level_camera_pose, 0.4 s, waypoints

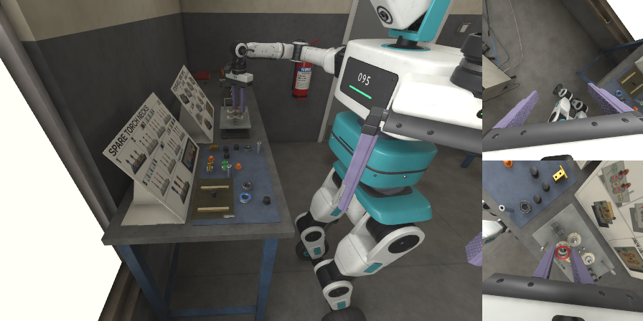R -7 414 1005, 1 100 0, -74 0 67, 38. L 205 219 173, 0 100 0, -84 0 55, 128. Base. Camera 542, 0 59 81, 100 -1 0
R498604501501600500426500567038 L551555293500600500416500555128 B500500500

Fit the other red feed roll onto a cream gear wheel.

R498605501500600500426500567032 L551555293500600500417500555128
